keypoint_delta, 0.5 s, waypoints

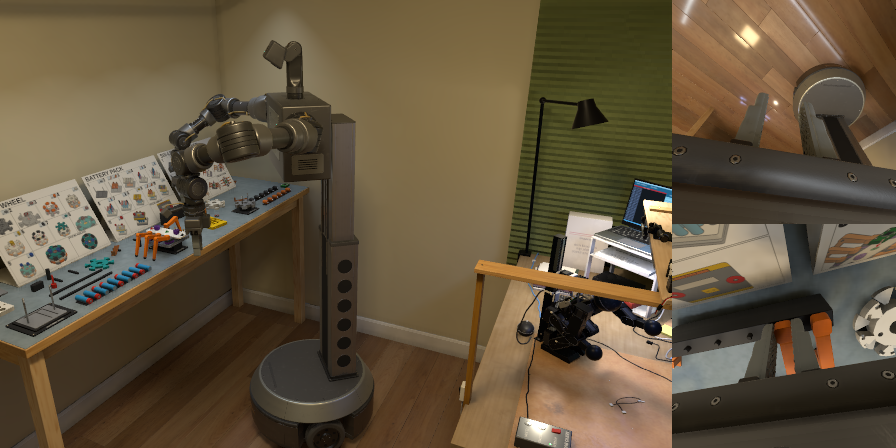R -710 824 2441, 0 100 0, 42 0 91, 17. L -434 700 1578, 0 100 0, -9 0 100, 34. Base. Camera 900, 0 36 93, 100 0 0

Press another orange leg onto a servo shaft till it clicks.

R502423492507499515492499484 L500500500500500500500500500 B500500500
